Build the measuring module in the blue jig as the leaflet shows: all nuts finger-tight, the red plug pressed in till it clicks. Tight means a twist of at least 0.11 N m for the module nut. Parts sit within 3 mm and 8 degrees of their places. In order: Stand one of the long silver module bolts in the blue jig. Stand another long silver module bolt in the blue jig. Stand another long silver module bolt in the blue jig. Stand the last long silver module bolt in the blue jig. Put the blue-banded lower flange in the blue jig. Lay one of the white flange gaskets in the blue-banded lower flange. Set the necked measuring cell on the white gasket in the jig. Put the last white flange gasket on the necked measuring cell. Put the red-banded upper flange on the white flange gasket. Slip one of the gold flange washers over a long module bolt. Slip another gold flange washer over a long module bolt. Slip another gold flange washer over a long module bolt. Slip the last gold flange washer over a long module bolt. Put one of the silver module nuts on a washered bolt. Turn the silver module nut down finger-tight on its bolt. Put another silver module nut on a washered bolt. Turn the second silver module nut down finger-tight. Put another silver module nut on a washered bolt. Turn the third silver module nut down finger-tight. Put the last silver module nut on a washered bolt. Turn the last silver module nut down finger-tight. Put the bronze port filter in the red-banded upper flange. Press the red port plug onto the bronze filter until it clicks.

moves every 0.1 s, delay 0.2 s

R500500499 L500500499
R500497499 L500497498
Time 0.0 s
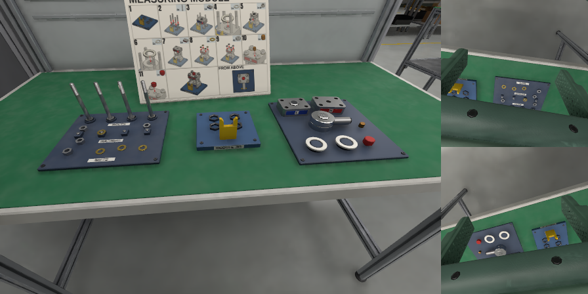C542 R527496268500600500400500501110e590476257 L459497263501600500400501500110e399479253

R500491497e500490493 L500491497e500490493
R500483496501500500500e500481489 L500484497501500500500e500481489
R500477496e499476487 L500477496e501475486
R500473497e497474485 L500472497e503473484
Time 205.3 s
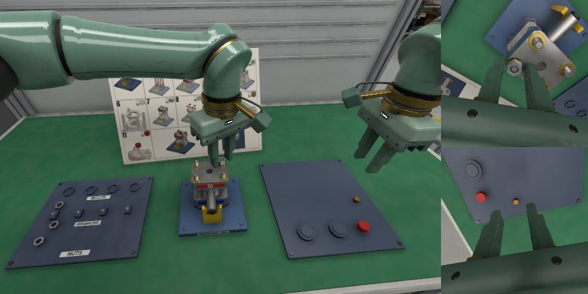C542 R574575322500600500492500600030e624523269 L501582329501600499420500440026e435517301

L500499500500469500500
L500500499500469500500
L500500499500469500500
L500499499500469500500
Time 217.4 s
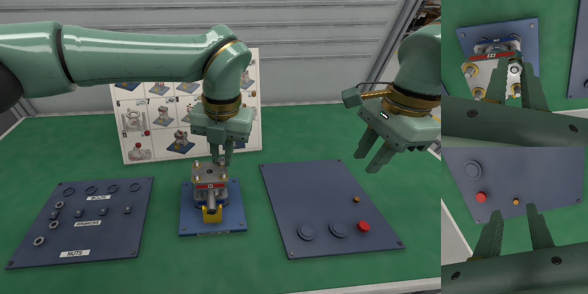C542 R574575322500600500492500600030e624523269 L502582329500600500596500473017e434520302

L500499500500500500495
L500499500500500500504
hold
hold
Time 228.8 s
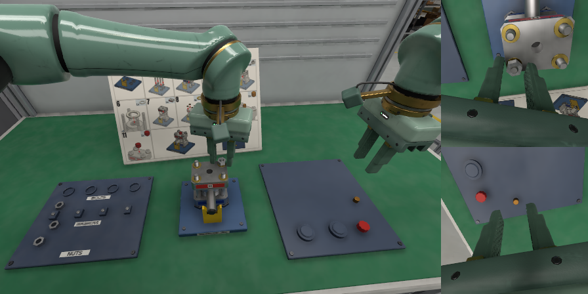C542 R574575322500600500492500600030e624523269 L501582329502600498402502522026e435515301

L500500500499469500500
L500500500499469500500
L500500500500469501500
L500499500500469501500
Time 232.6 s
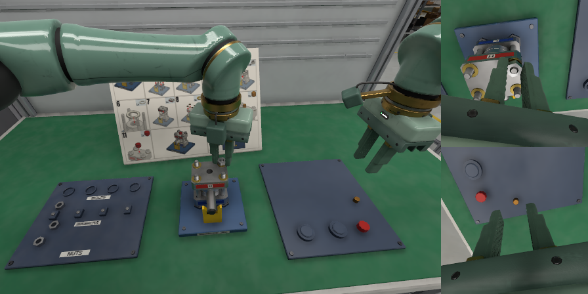C542 R574575322500600500492500600030e624523269 L502582329501600500596499473018e434519302

hold
hold
L500499499500500500495
hold
L500499499500500500504
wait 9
L500499500500505500500
L500499500500520500500
L500499499500534500500
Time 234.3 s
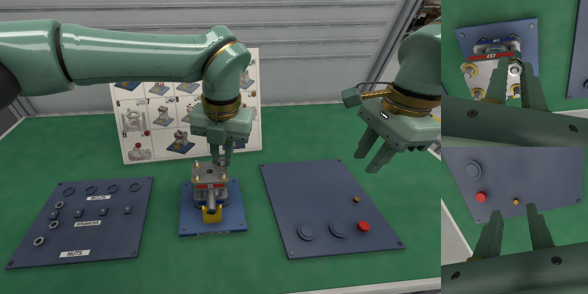C542 R574575322500600500492500600030e624523269 L502582329501600500596499473016e434519302

L500499499501539500500
L500499499501540499500
L500499499501540499500
L500499500501540500500
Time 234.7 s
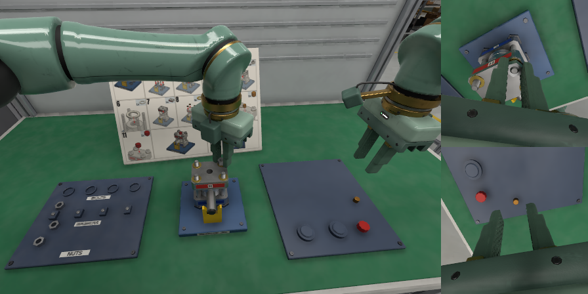C542 R574575322500600500492500600030e624523269 L502582329501600500577499436016e434518302

L500499500500540500500
L500499500500540499500
L500499499501540499500
L500499499501540499500
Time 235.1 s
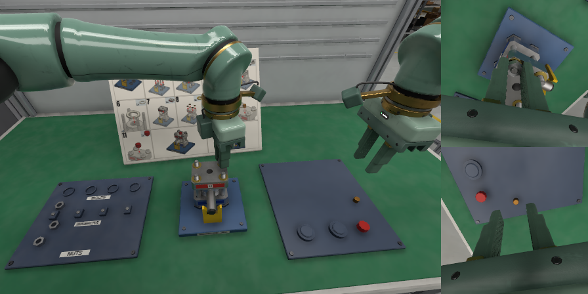C542 R574575322500600500492500600030e624523269 L501582329501600500527499404016e435517301

L500499499501540499500
L500499500500540499500
L500499500500540500500
L500499499501540500500
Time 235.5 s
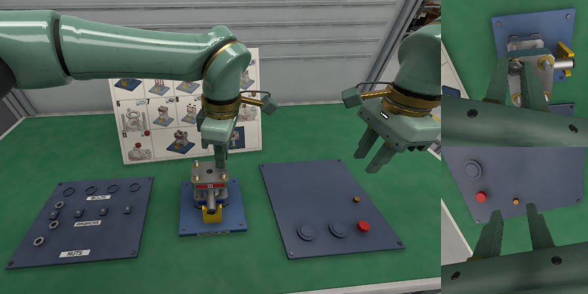C542 R574575322500600500492500600030e624523269 L501582329502600500468500405016e435516301

L500499499501540499500
L499499500501539499500
L500499500501539499500
L500499500500540499500
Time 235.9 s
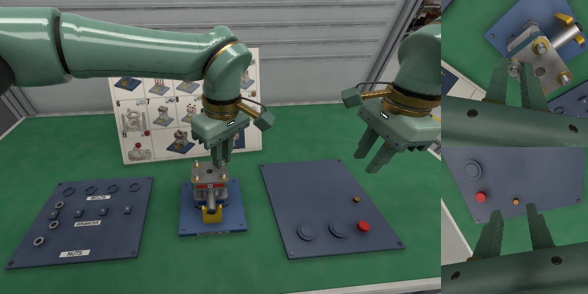C542 R574575322500600500492500600030e624523269 L501582329502600499420501440016e435515301

L500499500500540500500
L500499500501540499500
L500499500501535499500
L500499499501520499500
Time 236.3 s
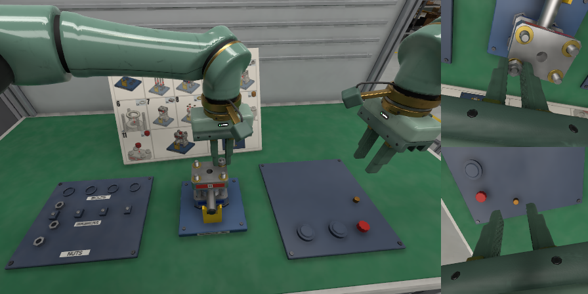C542 R574575322500600500492500600030e624523269 L501582329502600498400501494016e436515301

hold
L500499500500501500500
hold
hold
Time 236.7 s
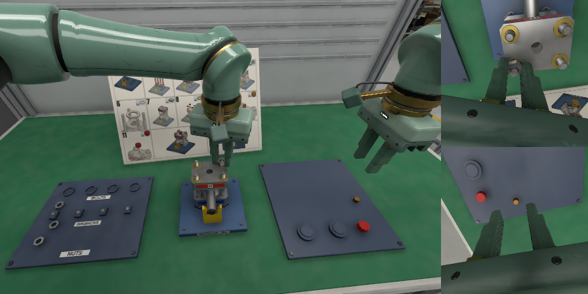C542 R574575322500600500492500600030e624523269 L501582329502600499404502527016e435514300

L500499499500500500515
L500499499500500500510
hold
hold
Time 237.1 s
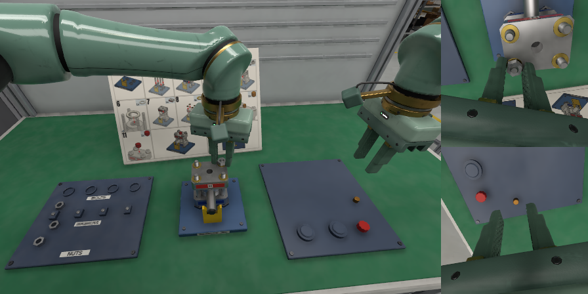C542 R574575322500600500492500600030e624523269 L501582329501600498404502527032e436514300

hold
hold
L500500500
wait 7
L500499499500496500500
L500499499500485500500
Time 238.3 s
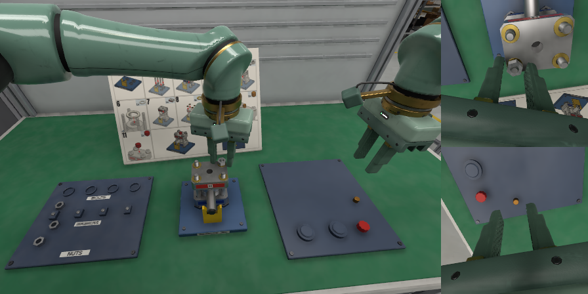C542 R574575322500600500492500600030e624523269 L501582329501600498404502527026e436514300

L499500499500474500500
L499500499500469500500
L500499499499469500500
L501499499499469500500
